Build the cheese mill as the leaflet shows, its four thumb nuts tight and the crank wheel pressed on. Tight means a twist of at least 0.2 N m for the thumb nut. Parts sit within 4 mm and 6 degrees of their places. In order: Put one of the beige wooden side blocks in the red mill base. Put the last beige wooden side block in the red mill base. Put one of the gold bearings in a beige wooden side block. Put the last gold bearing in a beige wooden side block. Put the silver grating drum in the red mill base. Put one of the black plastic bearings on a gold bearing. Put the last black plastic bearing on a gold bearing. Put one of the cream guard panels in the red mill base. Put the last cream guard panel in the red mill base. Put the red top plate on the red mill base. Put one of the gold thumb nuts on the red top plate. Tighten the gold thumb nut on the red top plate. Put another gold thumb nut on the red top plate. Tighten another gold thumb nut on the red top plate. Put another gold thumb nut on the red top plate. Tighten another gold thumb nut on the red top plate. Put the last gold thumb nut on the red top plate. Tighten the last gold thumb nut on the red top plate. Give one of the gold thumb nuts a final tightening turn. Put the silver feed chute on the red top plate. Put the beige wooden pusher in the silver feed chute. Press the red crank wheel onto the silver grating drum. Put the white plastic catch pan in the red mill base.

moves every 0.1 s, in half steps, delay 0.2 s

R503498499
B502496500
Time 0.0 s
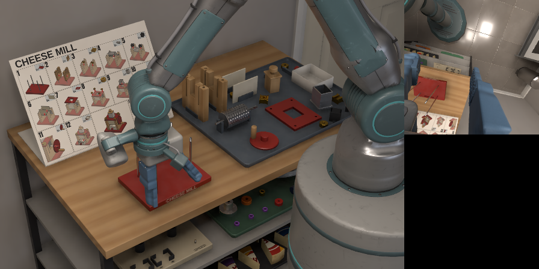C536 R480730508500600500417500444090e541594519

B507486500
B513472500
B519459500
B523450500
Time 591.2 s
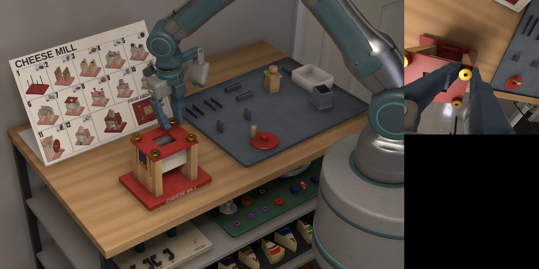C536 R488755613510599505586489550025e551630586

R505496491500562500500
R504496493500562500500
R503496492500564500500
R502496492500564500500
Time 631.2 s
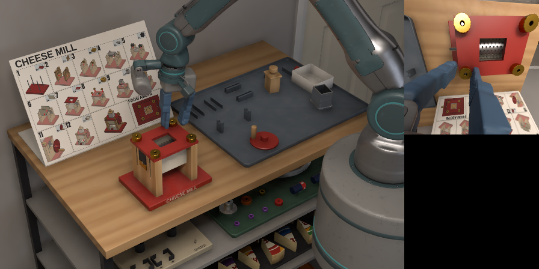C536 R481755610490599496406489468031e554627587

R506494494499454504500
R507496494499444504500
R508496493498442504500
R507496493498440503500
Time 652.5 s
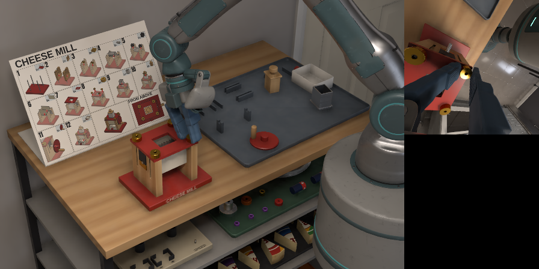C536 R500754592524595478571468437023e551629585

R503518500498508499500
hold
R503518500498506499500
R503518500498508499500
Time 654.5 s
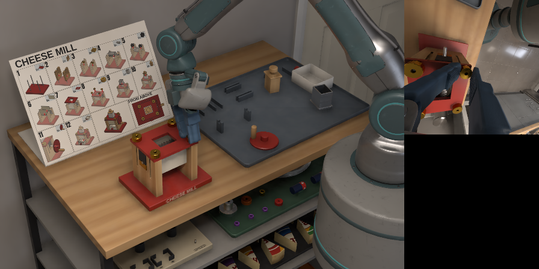C536 R499754591516595472552468421024e553628586

R503518499498518499500
R503518499498518499500
R503518499498518499500
R502518501498518499500
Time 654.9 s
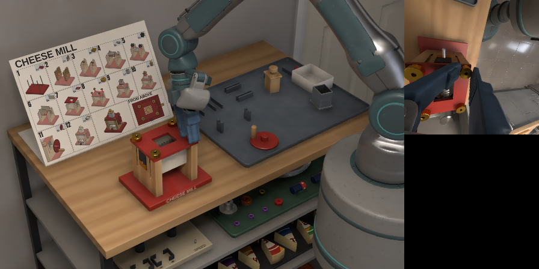C536 R499754591513595471544468416024e554627586

R502518501496516499500
R502518501497512497500
R502518501499510498500
R504520501498508499500
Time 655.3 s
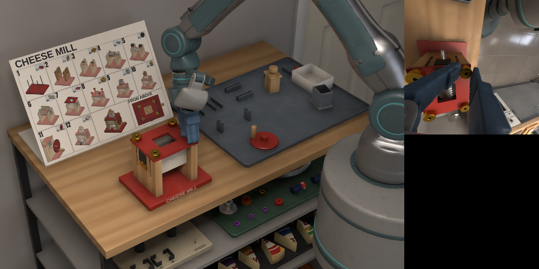C536 R498754591511595470536468412024e555627587

R504518501498508499500
R504518501499508498500
R502518500499512498500
R502520500498514500500
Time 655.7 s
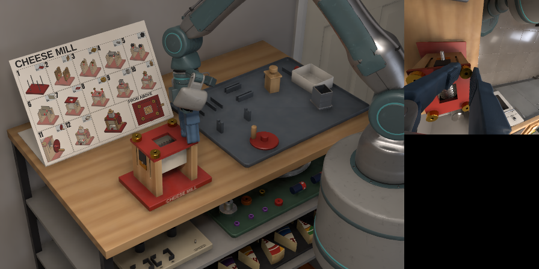C536 R498754591510595469532468411024e555627587

R502518500498518500500
R502518500498518498500
R502518500498520498500
R502518500496520499500
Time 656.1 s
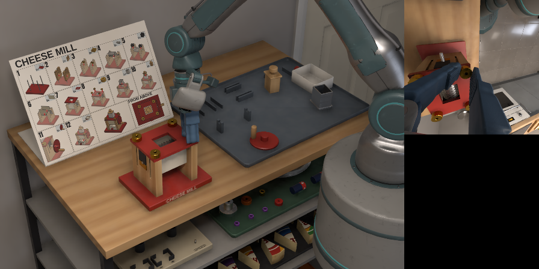C536 R498754591507595469524468408024e556626587

R502518500496520500500
R502518500498518498500
R502518500498516498500
R502518500498512498500
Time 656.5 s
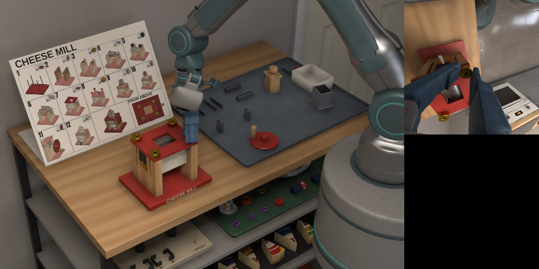C536 R497754591503595468513468406024e557625587

R504520500498510500500
R504518500498508500500
R504518502498508498500
R504520502498508498500
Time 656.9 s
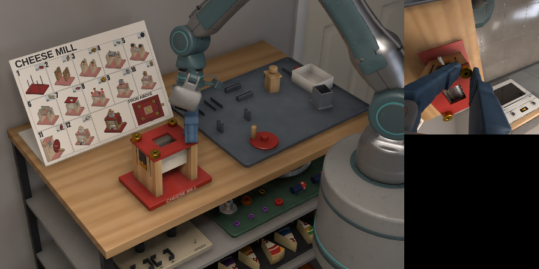C536 R497754591501595468508468406024e558625587

R504518502498510498500
R502518502498514500500
R502518502498518498500
R502520502498520498500
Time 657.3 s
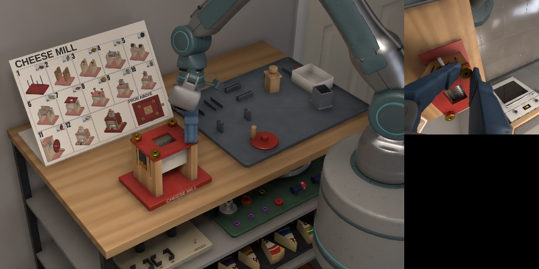C536 R497754591499595468502468405024e558625587

R504518501498518498500
R504518501498514500500
R504518501496510499500
R504518501496508499500
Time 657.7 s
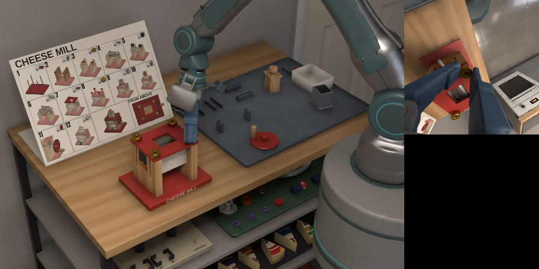C536 R496754591496595468493468405024e559624587

R506518501498508498500
R506520501498508498500
R506520501498506499500
hold
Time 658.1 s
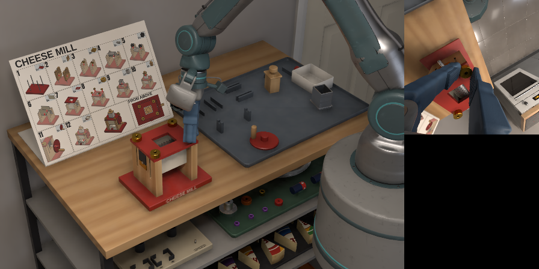C536 R496754591494595468489468406024e560624587

hold
R502498501
R504498501498502499514
R506498500498502500503
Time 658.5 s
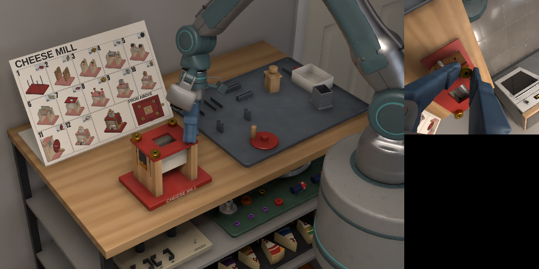C536 R496754591494595468488468406024e560624587

R506498500500502500505
R506492500
R504488501500500500505
R504480501
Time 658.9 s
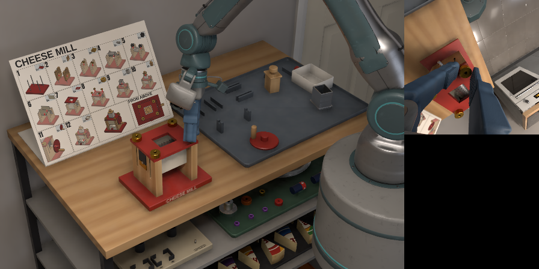C536 R496753591495594467487467407029e561623587

R506476498
R504482499
hold
hold
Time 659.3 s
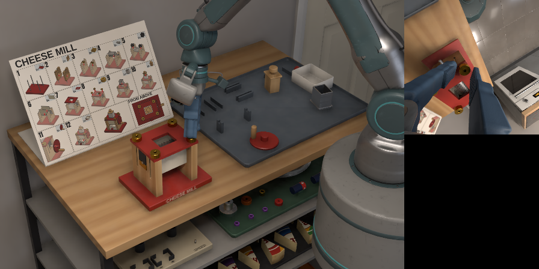C536 R497749591494594468487467406032e563621586

hold
R518498514502506499525
R537498531503514497500
R560502552505522496500
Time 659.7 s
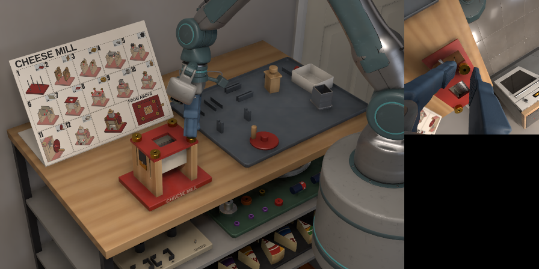C536 R498750592494595468486468406032e563621586

R572504564508528498500
R582504569509532497500
R582500572510532494500
R582498574510530493500
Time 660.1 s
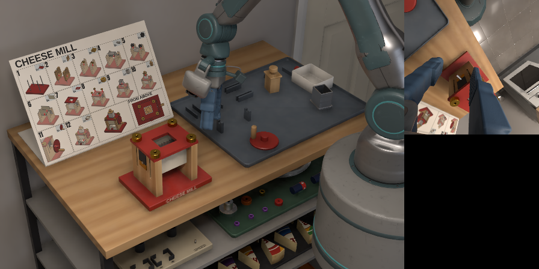C536 R511750604491596474467472410057e572617589

R579500575511530494500
R579506576510530494500
R577512578509530492500
R576516578508528491500
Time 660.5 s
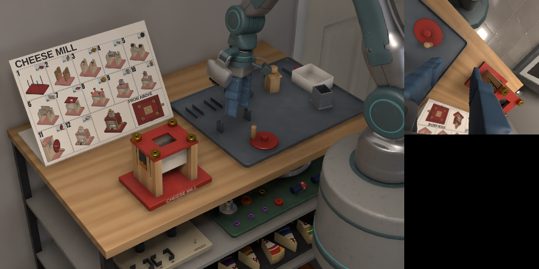C536 R527751620489598482447479418057e581615593

R578516576508528491500
R580516576508528490500
R579516577509528492500
R578516578508528491500
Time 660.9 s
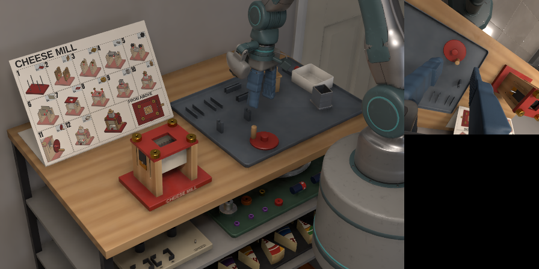C536 R543755636492599488431486429057e585615599

R579516574506528492500
R577516574508528493500
R578518574508528491500
R578516575508528491500
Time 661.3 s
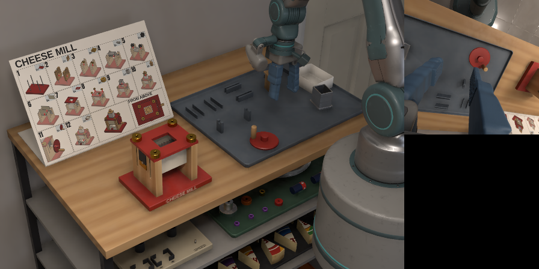C536 R559758652494600493417491445057e590617607

R577518576508528491500
R573524578508520493500
R570532573504512495500
R570540571
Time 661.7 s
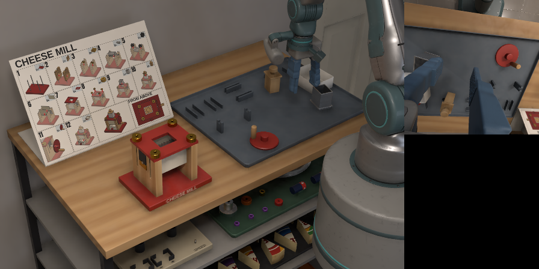C536 R575763668498600498408498461057e595621616

R568542566
R557536553
R541524538
R522510520
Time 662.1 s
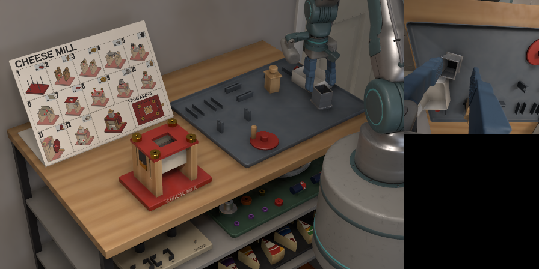C536 R588771681499600498407498463057e601629628

hold
R498498499503500499500
hold
hold
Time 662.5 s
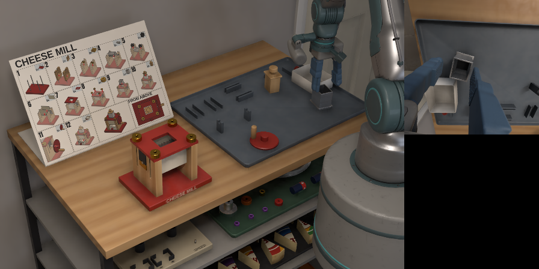C536 R591773684499600499407499463057e602630631

hold
hold
hold
R497498497
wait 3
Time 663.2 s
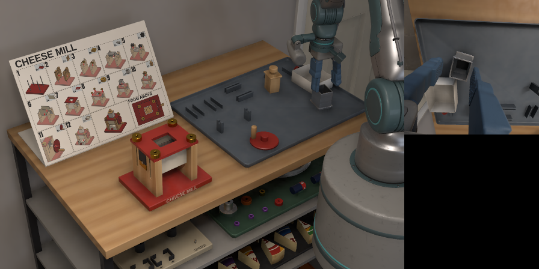C536 R591773684499600499407499463057e602631631

R501502498
R500508500
R502518501
R500524500501500498500
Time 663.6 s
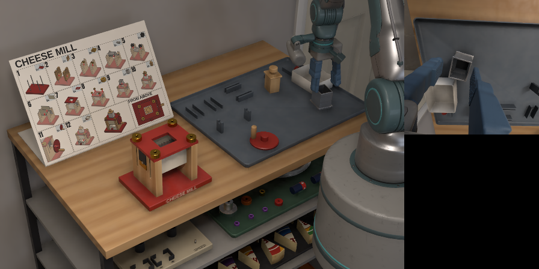C536 R591774684499600499407499463057e601631631

R499526497
R499526497
R503522499
R504514500
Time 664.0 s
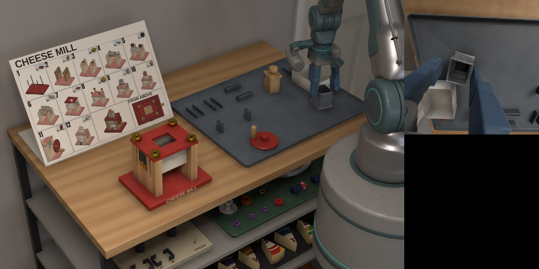C536 R591780685500600499407500462057e600635635

R503506497
R502500496
hold
R499496497502500501487
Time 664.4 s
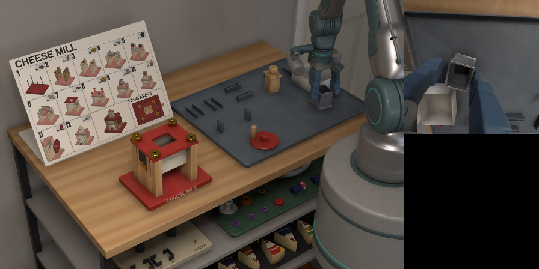C536 R592782685500600499407500463057e601636636

hold
hold
R501498498
hold
R499498497500500500460
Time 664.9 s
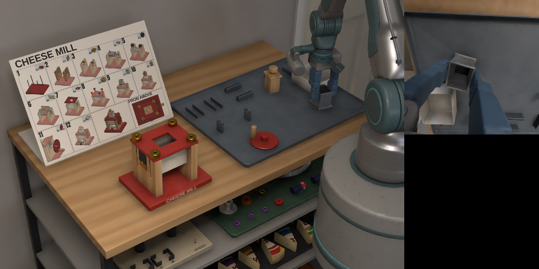C536 R591782685500600500407500463044e601636636

R499498497500500500460
R499498497500500500490
R499498497500500500490
R499498497500500500490
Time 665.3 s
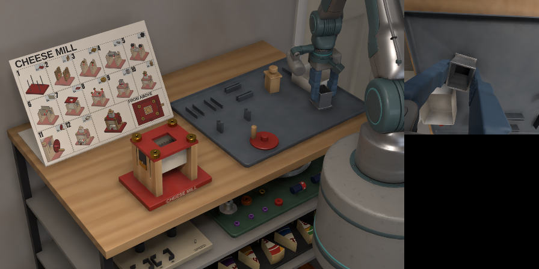C536 R591782685500600500407500463041e601636636

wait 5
R500478496
R498454495500498500500
R496430490500490500500
R488418482500480500500
R466430468500472500500
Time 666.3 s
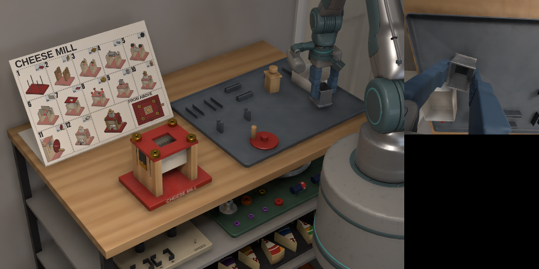C536 R591776685500600500408500462041e601631631

R445450453498468499500
R433464449498466499500
R432466447500466500500
R433464443500466500500
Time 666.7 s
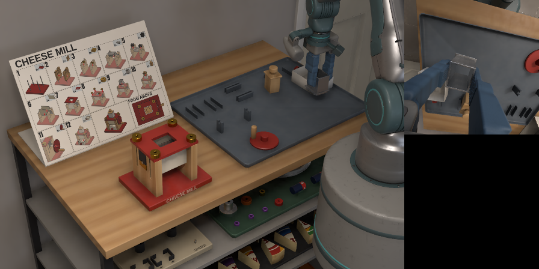C536 R583764677500600500418500443041e598623620

R432462438499466502500
R433462439499466501500
R434464441499466501500
R433464444498466501500
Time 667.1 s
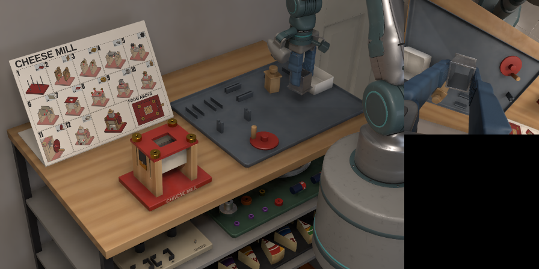C536 R569757666501600500434500425041e593618609

R432464443498466501500
R433464443498466501500
R434466443498466501500
R433470441498466501500
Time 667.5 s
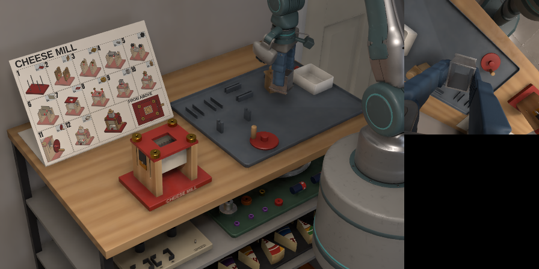C536 R555750654501600500454500411041e590614600

R431474439498466501500
R431478438501464502500
R432482439501464502500
R433486437498464502500
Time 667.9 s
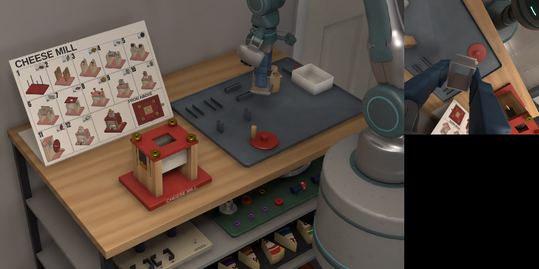C536 R541744642501600500478500403041e586613592

R432486438498462502500
R432486438498462500500
R433486437498464500500
R433488436498464502500
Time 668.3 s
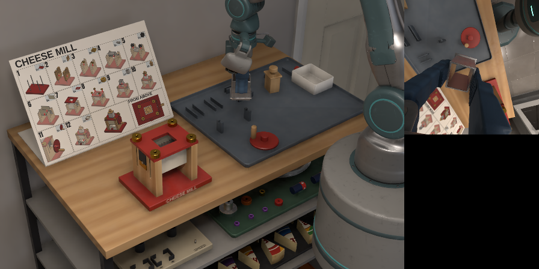C536 R527742629501600501505501400041e582613587

R433486435500462502500
R432484434500462502500
R431486436499464502500
R434492437497468501500
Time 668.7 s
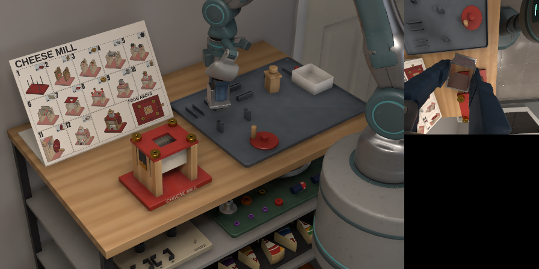C536 R512739616501600501531500405041e576614582

R434498438497474501500
R435502438499480502500
R436506438499482502500
R436512440499484502500
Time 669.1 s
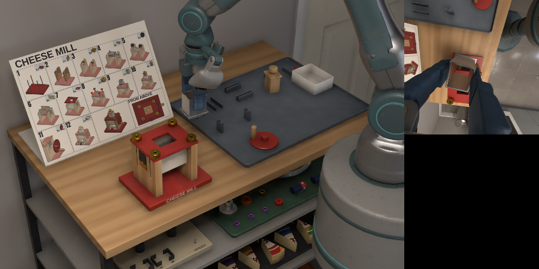C536 R498738603501600500551500414041e568617578

R438520445499488502500
R458528463499494502500
R480530483
R495520496
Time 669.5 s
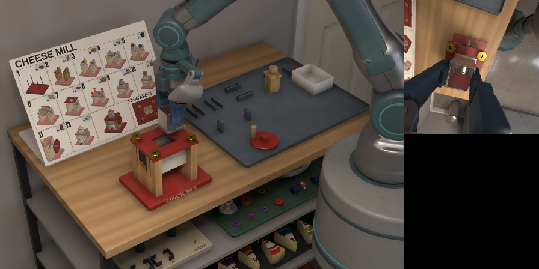C536 R484742591501600500559500420041e559622575

hold
hold
hold
hold
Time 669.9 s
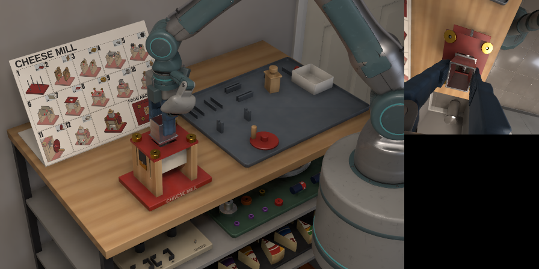C536 R483746590500600500560500420041e557623575

hold
R506496502
hold
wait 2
R503502502500498500500
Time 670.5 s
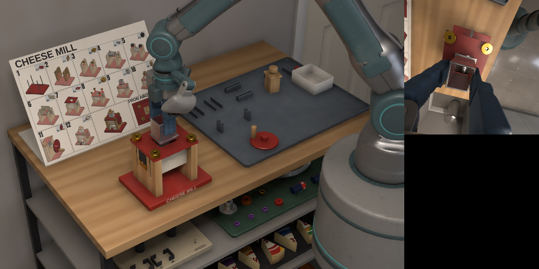C536 R483746590500600500559500420041e557623575

R503504502
R503506502
R502502501
R502500501
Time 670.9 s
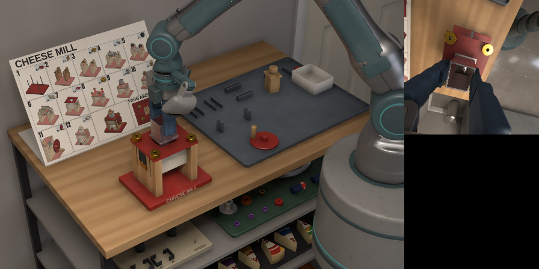C536 R483747590501600500560499420041e556624576

hold
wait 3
R504498498
hold
R506498499
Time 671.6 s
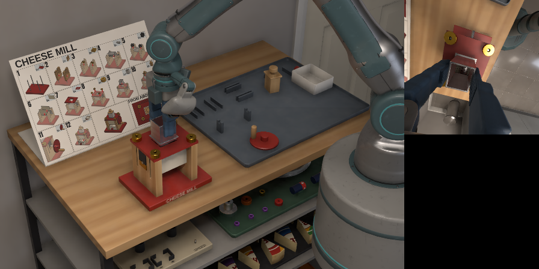C536 R483748591501600500560499420041e556624576

R504498501
R503500500
R503500500
R503500500
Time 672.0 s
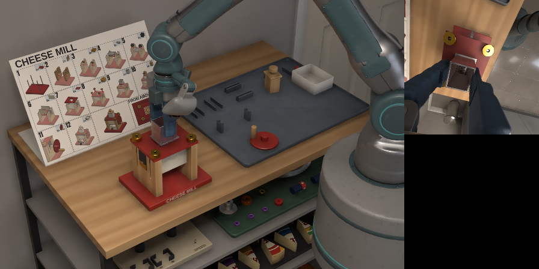C536 R483748591501600500560499420041e556624576

hold
R503502500
R503496500
hold
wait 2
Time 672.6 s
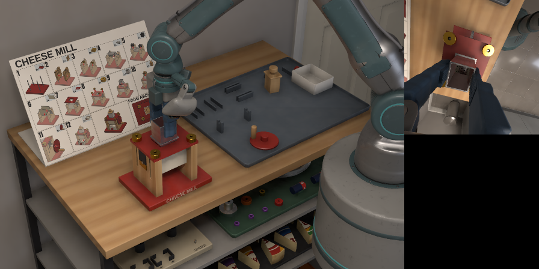C536 R483748591501600500560500420041e556624576

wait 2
R503498500
hold
R503500500
hold
